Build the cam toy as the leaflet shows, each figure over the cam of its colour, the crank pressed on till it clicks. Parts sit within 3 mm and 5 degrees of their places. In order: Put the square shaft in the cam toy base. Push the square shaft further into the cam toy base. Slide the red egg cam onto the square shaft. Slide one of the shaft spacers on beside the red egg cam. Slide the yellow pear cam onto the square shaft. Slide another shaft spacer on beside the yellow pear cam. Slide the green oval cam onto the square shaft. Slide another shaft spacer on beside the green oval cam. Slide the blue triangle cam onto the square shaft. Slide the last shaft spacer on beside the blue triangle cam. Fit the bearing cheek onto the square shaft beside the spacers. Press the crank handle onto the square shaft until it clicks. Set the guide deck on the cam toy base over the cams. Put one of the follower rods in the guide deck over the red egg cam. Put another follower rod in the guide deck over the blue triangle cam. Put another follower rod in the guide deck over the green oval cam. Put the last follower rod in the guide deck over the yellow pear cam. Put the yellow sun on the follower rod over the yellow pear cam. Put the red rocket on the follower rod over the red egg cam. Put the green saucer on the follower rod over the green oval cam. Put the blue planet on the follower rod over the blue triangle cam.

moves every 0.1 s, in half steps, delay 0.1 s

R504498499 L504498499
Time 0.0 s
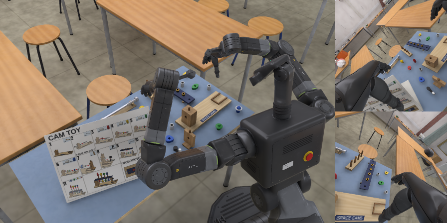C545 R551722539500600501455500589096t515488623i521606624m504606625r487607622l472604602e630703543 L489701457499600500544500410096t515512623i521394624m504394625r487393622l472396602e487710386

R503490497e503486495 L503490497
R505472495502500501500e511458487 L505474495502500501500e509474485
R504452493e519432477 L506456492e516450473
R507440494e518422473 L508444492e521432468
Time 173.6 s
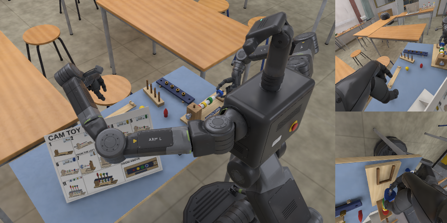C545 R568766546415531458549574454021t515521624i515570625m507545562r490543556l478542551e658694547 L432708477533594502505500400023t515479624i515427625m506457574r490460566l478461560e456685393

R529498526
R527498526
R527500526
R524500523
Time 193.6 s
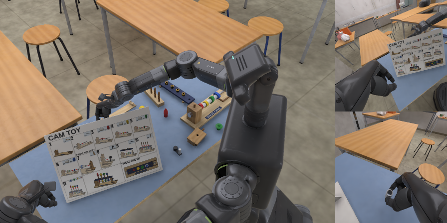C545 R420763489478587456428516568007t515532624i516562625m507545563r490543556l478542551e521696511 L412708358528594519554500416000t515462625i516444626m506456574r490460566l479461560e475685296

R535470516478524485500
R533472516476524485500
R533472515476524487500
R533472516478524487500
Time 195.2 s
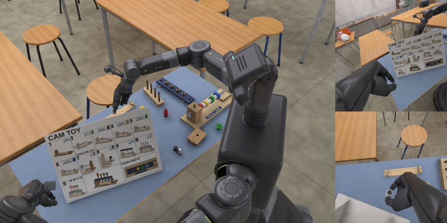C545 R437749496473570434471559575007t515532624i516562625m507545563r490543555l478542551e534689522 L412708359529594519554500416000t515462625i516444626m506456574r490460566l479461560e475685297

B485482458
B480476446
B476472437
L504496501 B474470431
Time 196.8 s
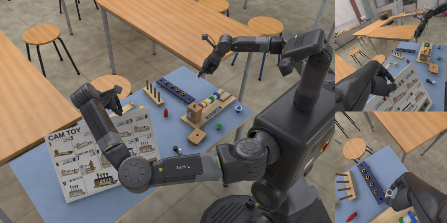C545 R540749559445570455511559580007t515532624i516562625m507545563r490543555l478542551e638690534 L451708451534594502506500400000t515462625i516444626m506456574r490460566l479461560e477685367

hold
hold
hold
hold
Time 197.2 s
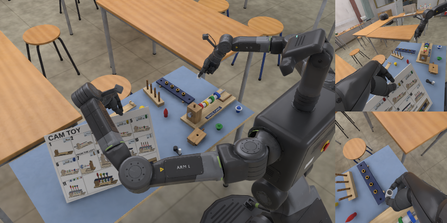C545 R541749559445570455511559580007t515532624i516562625m507545563r490543555l478542551e638689534 L452707451534594502506500400000t515462625i516444626m506456574r490460566l479461560e477685367

R522498497487508499500
R544498495477516500500
R558498494471520499500
R558500492469522500500
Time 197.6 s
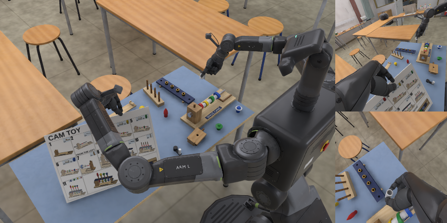C545 R546749559441566453517567572007t515532624i516562625m507545563r490543555l478542551e642690534 L452708451534594502506500400000t515462625i516444626m506456574r490460566l479461560e477685367

R556502492469520500500
R554504493471520499500
R554502493470520497500
R552500493468520498500
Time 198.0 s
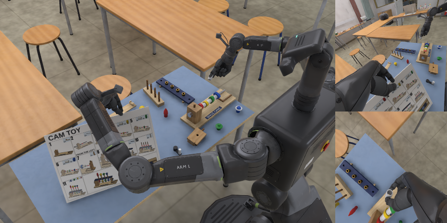C545 R557749557434555449527581553007t515532624i516562625m507545563r490543555l478542551e651691534 L452707451534594502506500400000t515462625i516444626m506456574r490460566l479461560e477685367

R552502493469520500500
R551502491471520499500
R551504489471520499500
R549506490469520500500
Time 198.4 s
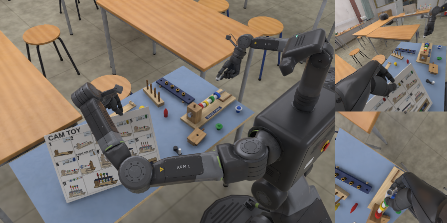C545 R567749555427545448534589529007t515532624i516562625m507545563r490543555l478542551e659692532 L452707451534594502506500400000t515462625i516444626m506456574r490460566l479461560e477685367

R547512490469520500500
R546516493471520499500
R542522496471520499500
R540526494471520499500
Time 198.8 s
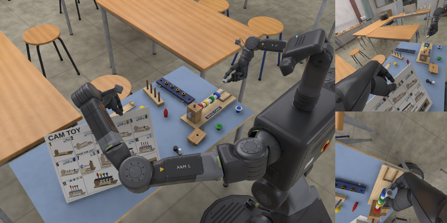C545 R576752554420534451537593504007t515532624i516562625m507545563r490543555l478542551e665693530 L452707451534594502506500400000t515462625i516444626m506456574r490460566l479461560e477685367

R535532493471520499500
R532538494469520500500
R530542495468520498500
R529540493473518499500
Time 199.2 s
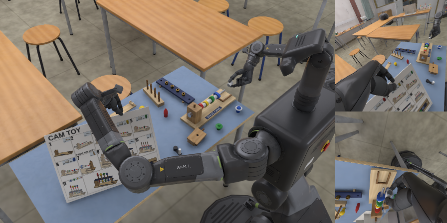C545 R583759554413525457536590478007t515532624i516562625m507545563r490543555l478542551e669696528 L452707451534594502506500400000t515462625i516444626m506456574r490460566l479461560e477685367

R519524493484512500500
R507508496494504500500
hold
hold
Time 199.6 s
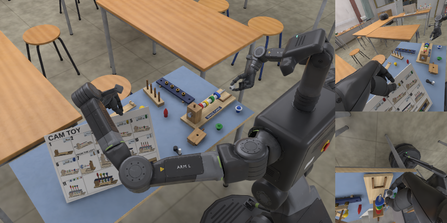C545 R586763553410521461535587466007t515532624i516562625m507545563r490543555l478542551e669699527 L452707451534594502506500400000t515462625i516444626m506456574r490460566l479461560e477685367

R502498500
R495504503
R478512510502500500500
R469516510
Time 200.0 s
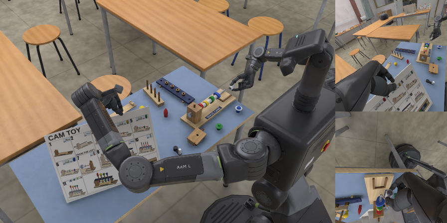C545 R585764554410521461535587466007t515532624i516562625m507545563r490543555l478542551e668700527 L452707451534594502506500400000t515462625i516444626m506456574r490460566l479461560e477685367

R470510505
R479504497
R483500488
R481498480
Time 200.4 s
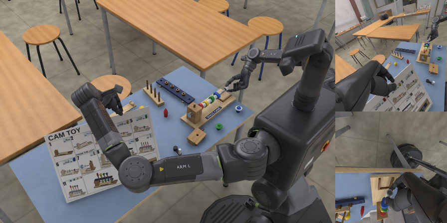C545 R579766555410522461536587467007t515532624i516562625m507545563r490543555l478542551e662702529 L452708451534594502506500400000t515462625i516444626m506456574r490460566l479461560e477685367

R477498475e497492503
R475498475
R478496479
R483498482
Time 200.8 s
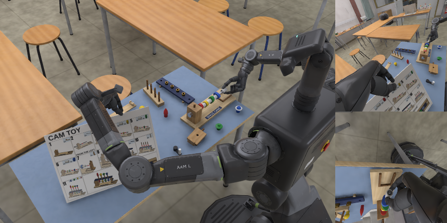C545 R574766550410522461536587467007t515532624i516562625m507545563r490543555l478542551e662701529 L452707451534594502506500400000t515462625i516444626m506456574r490460566l479461560e477685367

R488498484
R491498488
hold
hold
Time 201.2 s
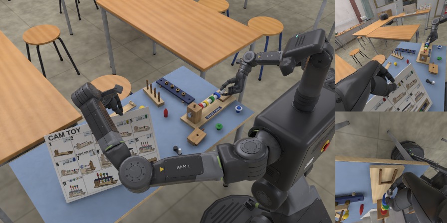C545 R571766547410522461536587467007t515532624i516562625m507545563r490543555l478542551e661702529 L452707451534594502506500400000t515462625i516444626m506456574r490460566l479461560e477685367

hold
R494498491500498500500
R486498485500498502500
R483498484
R489498488
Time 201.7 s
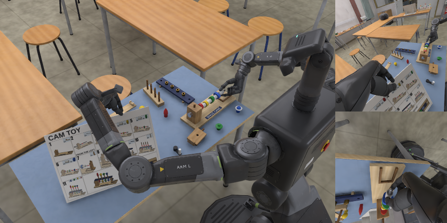C545 R570766546411521460535588467007t515532624i516562625m507545563r490543555l478542551e661702529 L452707451534594502506500400000t515462625i516444626m506456574r490460566l479461560e477685367

R494498491
hold
hold
hold
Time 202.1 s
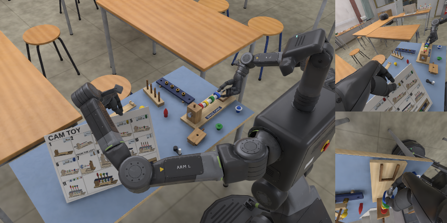C545 R568766544411521460535588467007t515532624i516562625m507545563r490543555l478542551e660702529 L452707451534594502506500400000t515462625i516444626m506456574r490460566l479461560e477685367

Rt501505499i501494499
Rt500501500i500499500
Rt500499500i500501500
R500498500t500499500i500502500
Rt500498500
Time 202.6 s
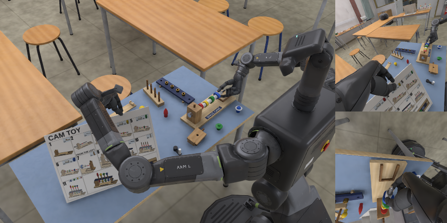C545 R568766544411521460535588467009t515530624i516564626m507545563r490543555l478542551e660702529 L452707451534594502506500400000t515462625i516444626m506456574r490460566l479461560e477685367

Rt500497500i500502500
Rt500494500i500506500m500499504r500498504l500499503
Rm500498507
Rt500496500i499504500m500498507r500498507l501498506
Rm500500506r500500504l500499503
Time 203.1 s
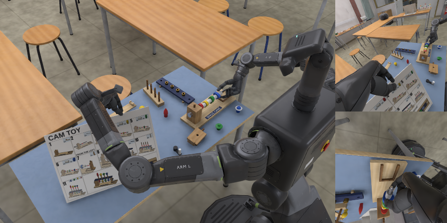C545 R568766544411521460535588467016t515525624i516569626m507543567r490542559l478541553e660702529 L452707451534594502506500400000t515462625i516444626m506456574r490460566l479461560e477685367

Rm500501504r500500504l500500503
Rm500500502r500500502l500500502
Rm500501502r500500502
R501496498r500500502
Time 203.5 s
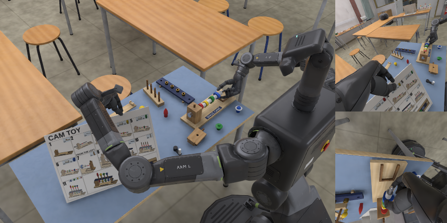C545 R568766544411521460535588467019t515523624i515571626m507543573r490541564l478540558e660702529 L452707451534594502506500400000t515462625i516444626m506456574r490460566l479461560e477685367

R515488492l501500501
R537476482r500499501
R542470469500500494500
R524474455499504486500l500499501
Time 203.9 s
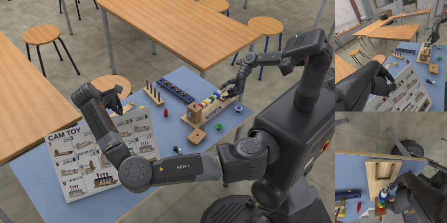C545 R572764542411522461536587467019t515523624i515571626m507544574r490541566l479540559e664700529 L452708451534594502506500400000t515462625i516444626m506456574r490460566l479461560e477685367

R494482444497506478500
R471488435495508470500
R458492430496510466500
R457494428495512464500
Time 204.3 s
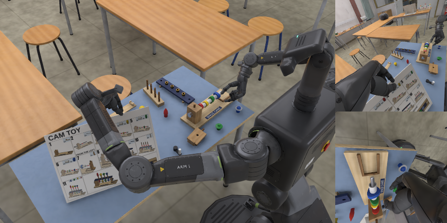C545 R570761530414536464549579463019t515523624i515571626m507544574r490540566l478539559e667696529 L452707451534594502506500400000t515462625i516444626m506456574r490460566l479461560e477685367

R459494428495512464500
R457494428495512464500e433488519
R456496431495512464500e422488518
R456500433495512464500e415492513
